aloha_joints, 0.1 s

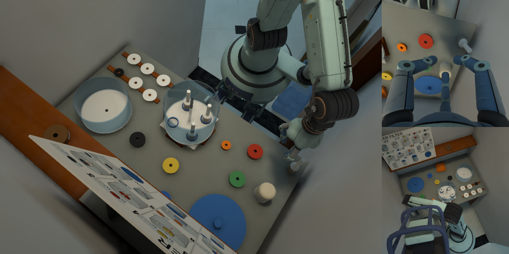R joints -47 2 110 -9 59 -21, 278 291 171, 1 3 -100, 30 95 3, 38, tips 0 -27 146, 23 14 147, -23 13 146. Torso joints 155. Base. Camera 713 192 916, -36 -22 -91, -62 79 6
[-0.822, 0.040, 1.917, -0.152, 1.028, -0.373, 0.26, 0.000, -0.027, 0.146, 0.023, 0.014, 0.147, -0.023, 0.013, 0.146, 0.155, 0.000, 0.000, 0.000]

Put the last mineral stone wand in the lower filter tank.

[-0.904, 0.110, 1.877, -0.165, 1.010, -0.404, 0.26, 0.000, -0.027, 0.146, 0.023, 0.014, 0.147, -0.023, 0.013, 0.146, 0.155, 0.000, 0.000, 0.000]
